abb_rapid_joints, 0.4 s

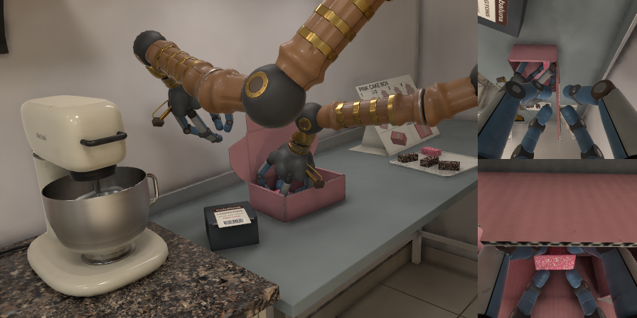R joints -100 37 91 82 -49 -54 -21, 615 131 895, 51 -6 -86, 68 64 36, 51, tips 0 -36 178, 36 -1 178, -1 35 178, -33 0 177. L joints 54 39 -55 86 69 -105 -125, 676 290 1113, -6 -57 -82, 76 50 -41, 32, tips 0 26 179, 25 0 179, 0 -26 179, -25 0 179. Torso joints 606. Base. Camera -216 995 1351, 73 -63 -27, -67 -74 -8
T_ROB_R: MoveAbsJ [-99.5,36.6,91.5,82.1,-49.2,-53.5,-21.1], vmax, fine, tool0;
T_ROB_R: g_MoveTo 50.7;
T_ROB_R: Set_thumb [0.0,-35.8,177.9];
T_ROB_R: Set_index [35.8,-1.1,178.1];
T_ROB_R: Set_middle [-0.7,34.5,177.6];
T_ROB_R: Set_ring [-33.1,0.4,177.4];
T_ROB_L: MoveAbsJ [53.9,39.2,-55.1,86.4,69.4,-104.9,-124.6], vmax, fine, tool0;
T_ROB_L: g_MoveTo 31.8;
T_ROB_L: Set_thumb [0.0,25.8,178.6];
T_ROB_L: Set_index [25.5,0.1,178.5];
T_ROB_L: Set_middle [-0.2,-25.6,178.7];
T_ROB_L: Set_ring [-25.4,0.0,178.7];
Set_torso [605.9];
Set_base [0.0,0.0,0.0];

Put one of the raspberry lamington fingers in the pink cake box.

T_ROB_R: MoveAbsJ [-100.0,37.3,92.5,82.8,-49.5,-53.3,-22.0], vmax, fine, tool0;
T_ROB_R: g_MoveTo 49.2;
T_ROB_R: Set_middle [-0.7,34.6,177.6];
T_ROB_R: Set_ring [-33.2,0.4,177.4];
T_ROB_L: MoveAbsJ [53.9,39.3,-55.1,86.5,69.5,-105.0,-124.4], vmax, fine, tool0;
T_ROB_L: g_MoveTo 31.6;
T_ROB_L: Set_thumb [0.0,25.9,178.6];
T_ROB_L: Set_index [25.8,0.2,178.7];
T_ROB_L: Set_middle [-0.2,-25.4,179.0];
T_ROB_L: Set_ring [-25.7,0.0,178.9];
Set_torso [604.5];
